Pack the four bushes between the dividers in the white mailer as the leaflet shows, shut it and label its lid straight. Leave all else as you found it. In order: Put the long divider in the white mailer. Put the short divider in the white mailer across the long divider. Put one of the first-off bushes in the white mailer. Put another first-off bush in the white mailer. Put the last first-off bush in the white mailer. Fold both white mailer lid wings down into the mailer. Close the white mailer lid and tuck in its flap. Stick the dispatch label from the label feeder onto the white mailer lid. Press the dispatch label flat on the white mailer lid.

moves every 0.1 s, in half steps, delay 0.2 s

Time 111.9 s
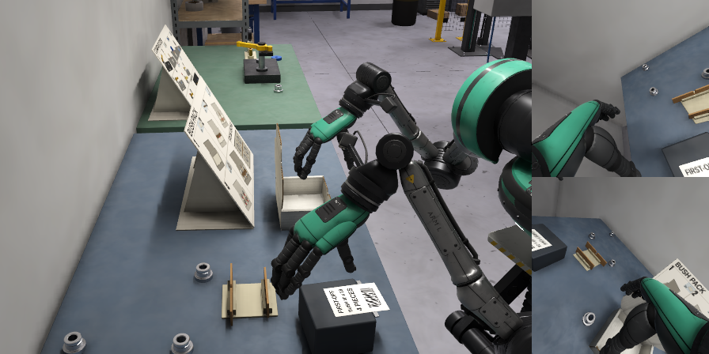C528 R532631511500600500406500467096t515488623i521606624m504606625r487607622l472604602e607644540 L517624408500600500594500533096t515512623i521394624m504394625r487393622l472396602e589632377

hold
B500498499
B500492496
B500484492
B501475488
B501467484
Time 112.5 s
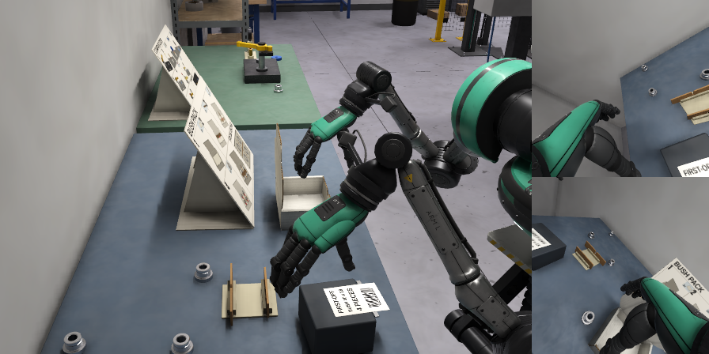C528 R532631512500600500405500468096t515488623i521606624m504606625r487607622l472604602e607644542 L516623410500600500595500532096t515512623i521394624m504394625r487393622l472396602e588633378

L498500507 B501460481
B500455478
B500450476
B500446474
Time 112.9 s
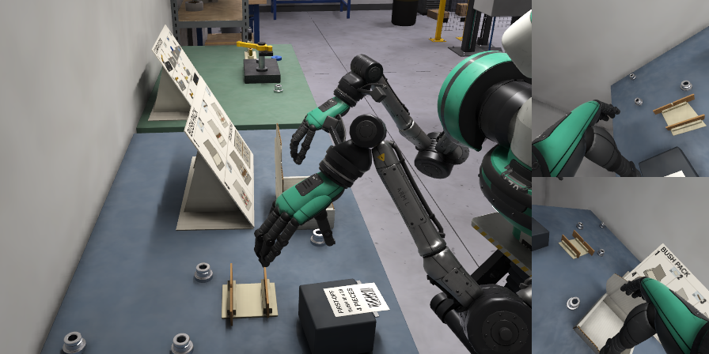C528 R530631534500600500404500473096t515488623i521606624m504606625r487607622l472604602e607644560 L509624434500600500596500527096t515512623i521394624m504394625r487393622l472396602e578633398

B501443473
R500500503 B501442472
B500442472
B500444473
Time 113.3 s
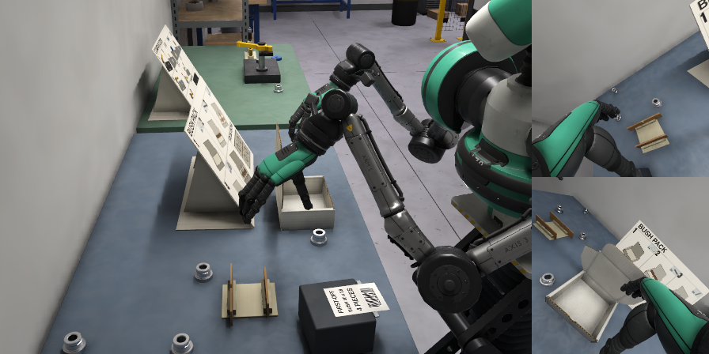C528 R530631564500600500402500481096t515488623i521606624m504606625r487607622l472604602e609644583 L501624465500600500598500519096t515512623i521394624m504394625r487393622l472396602e568633424

B500447475
B501452477
B500457479
B501463482
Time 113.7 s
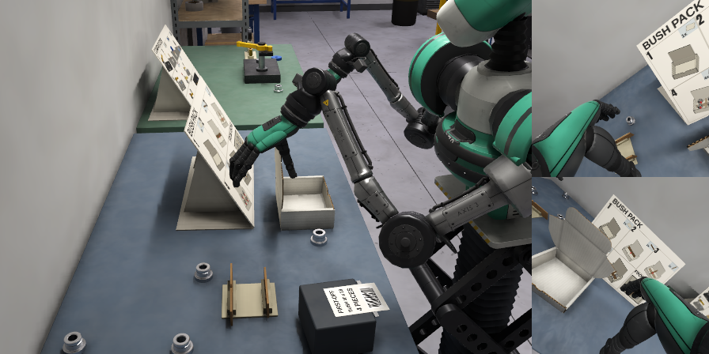C528 R532631593500600500401500488096t515488623i521606624m504606625r487607622l472604602e612644606 L496623496500600500599500512096t515512623i521394624m504394625r487393622l472396602e560632450

B501470486
B501478490
B500487493
hold
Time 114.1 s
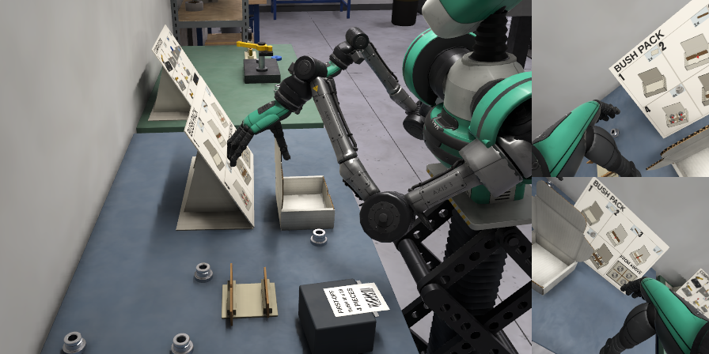C528 R534631609500600499400500492096t515488623i521606624m504606625r487607622l472604602e615644618 L494624515500600500600500508096t515512623i521394624m504394625r487393622l472396602e556632465

hold
hold
hold
hold
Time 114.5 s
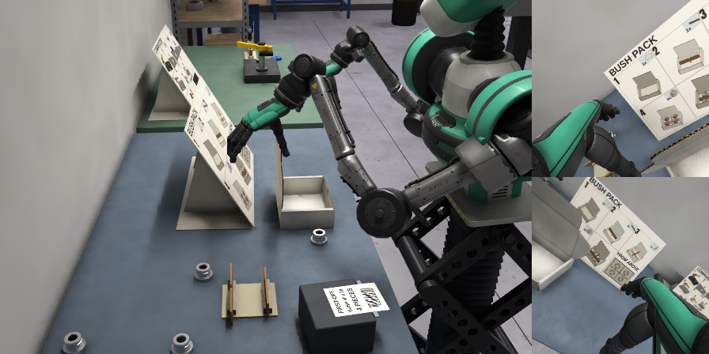C528 R535631610500600500400500493096t515488623i521606624m504606625r487607622l472604602e615644620 L494623516500600500600500507096t515512623i521394624m504394625r487393622l472396602e555632467

hold
hold
hold
L498502488
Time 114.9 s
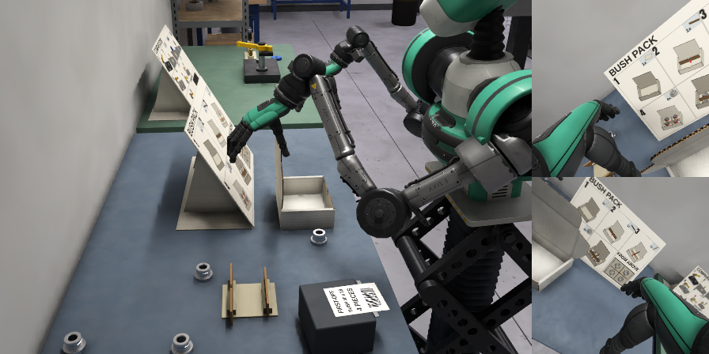C528 R535631611500600500400500493096t515488623i521606624m504606625r487607622l472604602e615644620 L494624516500600500600500507096t515512623i521394624m504394625r487393622l472396602e555633467

L494502477e497498471
L489504460e493490447
L483504447e491484428
L479508427e497480407
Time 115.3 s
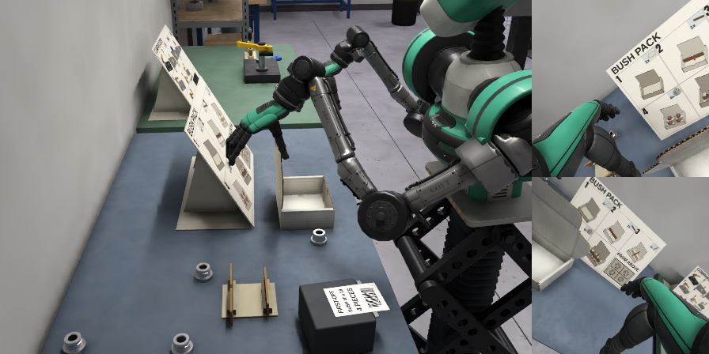C528 R535631611500600500400500493096t515488623i521606624m504606625r487607622l472604602e615644620 L493624513500600500600500507096t515512623i521394624m504394625r487393622l472396602e555633464

L478514412e505478395
L477518408
L478524410
L482530414500502500500
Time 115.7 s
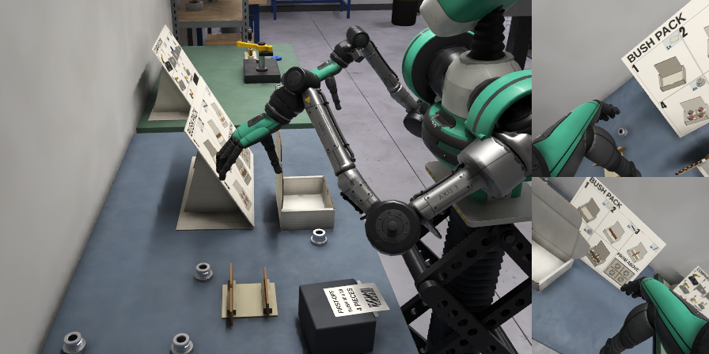C528 R535631610500600500400500493096t515488623i521606624m504606625r487607622l472604602e615644620 L488627495500600500600500507096t515512623i521394624m504394625r487393622l472396602e555628442

L486534416e538512441
L491542419
L496546421
L495552424
